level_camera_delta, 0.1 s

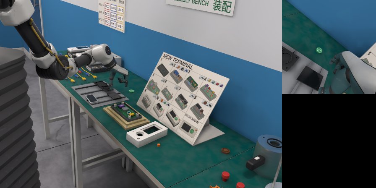R -87 552 1324, -1 100 1, 83 0 55, 48, tips 15 3 124, 15 90 125, 6 43 74, -10 40 66, -22 39 59. Base. Camera 625, 2 41 91, 100 -5 0

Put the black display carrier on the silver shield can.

R501500500500500500499t500500500i500500500m500500500r500500500l501500500 B538543499
